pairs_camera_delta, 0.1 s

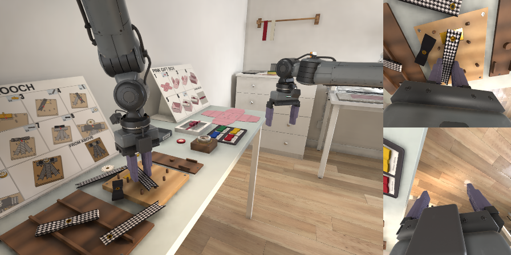R 356 -23 839, 1 94 34, 98 -7 16, 94. L -132 120 545, 1 94 34, 78 -22 58, 26. Base. Camera 344, -1 -94 -34

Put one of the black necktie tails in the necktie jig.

L: position x=+1 y=+2 z=+0 grip=-6 | base forward=+0 left=+0 turn_left=+0.0
